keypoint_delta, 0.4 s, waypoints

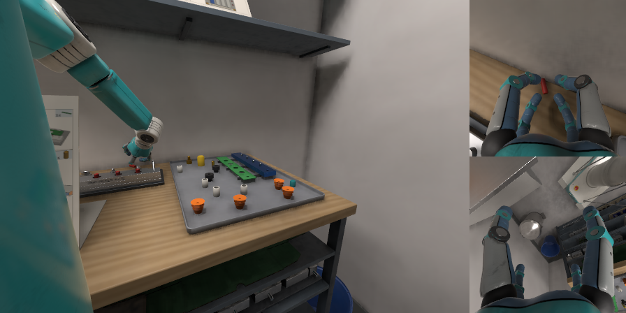R 401 72 7, 0 100 0, -64 0 77, 126, tips 0 -73 123, 72 0 123, 0 72 123, -72 0 123. L -407 188 702, -61 56 55, 16 -59 79, 34, tips 0 24 123, 24 0 123, 0 -23 123, -24 0 123. Base. Head 50 15. Camera 1119, 0 26 97, 100 0 0

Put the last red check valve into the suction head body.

R500500500500500500500500500t500500500i500500500m500500500 L489515505495509487500493508t500493500i492500500m500507500r507500500 B500500500
